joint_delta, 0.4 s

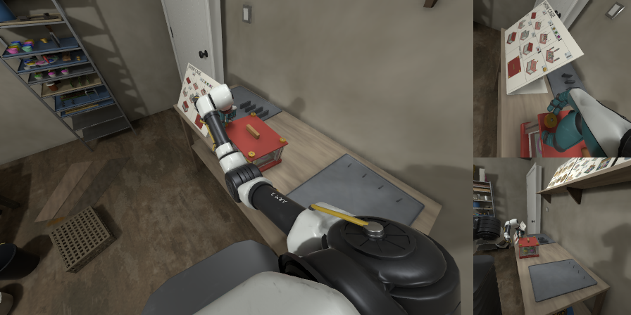R joints 51 -1 66 -20 -84 29, 663 -273 160, -1 0 -100, 85 -53 -1, 39, tips 14 20 124, 24 74 125, 6 75 125, -10 40 63, -21 39 57. Torso joints 359. Base. Camera 77 -38 637, 58 -30 -76, -45 -89 1

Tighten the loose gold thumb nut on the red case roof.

R498555533710522240511t501494500i500505500m501504500r500500502l500500502 B500500500
